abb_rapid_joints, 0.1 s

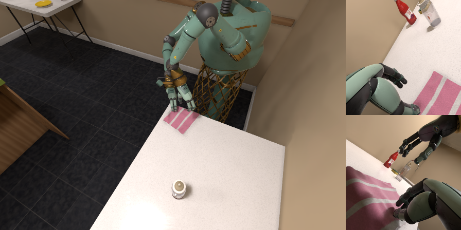R joints 56 4 82 73 9 1 -121, 356 183 17, 5 56 -83, 33 77 54, 4, tips 13 30 105, 18 48 105, 3 47 105. L joints 137 -1 6 110 -43 -57 150, 329 253 118, -4 -1 -100, 37 -93 -1, 46, tips 13 -10 105, 18 -68 105, 4 -69 105. Torso joints 794. Camera 539 676 714, -19 -54 -82, -94 33 0
T_ROB_R: MoveAbsJ [55.7,4.3,81.6,72.6,8.8,1.2,-120.9], vmax, fine, tool0;
T_ROB_R: g_MoveTo 4.2;
T_ROB_R: Set_thumb [12.6,30.4,104.5];
T_ROB_R: Set_index [17.7,47.6,105.1];
T_ROB_R: Set_middle [3.3,46.9,105.4];
T_ROB_L: MoveAbsJ [137.0,-1.2,5.9,110.4,-42.8,-56.9,150.3], vmax, fine, tool0;
T_ROB_L: g_MoveTo 45.9;
T_ROB_L: Set_thumb [12.7,-9.7,104.8];
T_ROB_L: Set_index [17.8,-67.6,105.4];
T_ROB_L: Set_middle [3.7,-68.7,105.2];
Set_torso [794.1];

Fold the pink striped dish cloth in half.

T_ROB_R: MoveAbsJ [55.5,4.1,81.6,72.3,8.7,1.0,-121.0], vmax, fine, tool0;
T_ROB_R: g_MoveTo 6.4;
T_ROB_R: Set_thumb [12.6,28.3,105.5];
T_ROB_R: Set_middle [3.3,46.8,105.4];
T_ROB_L: MoveAbsJ [129.0,-1.3,3.0,100.2,-44.5,-56.3,148.0], vmax, fine, tool0;
T_ROB_L: Set_thumb [12.7,-10.1,104.7];
T_ROB_L: Set_index [17.8,-69.5,105.4];
T_ROB_L: Set_middle [3.7,-68.0,105.2];
